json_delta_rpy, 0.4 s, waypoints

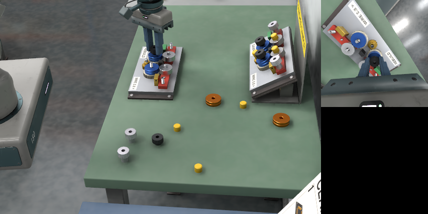R 457 267 60, 0 0 -100, -74 67 0, 24. Base. Camera 502 -984 790, -3 80 -60, 100 -2 -7

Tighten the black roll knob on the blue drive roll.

{"arm": {"position": {"x": 1.0, "y": 0.6, "z": 0.9}, "rotation": {"roll": 0.0, "pitch": 0.0, "yaw": 12.7}, "grip": 0.31}, "base": {"forward": -0.1, "left": 0.0, "turn_left": 0.0}}
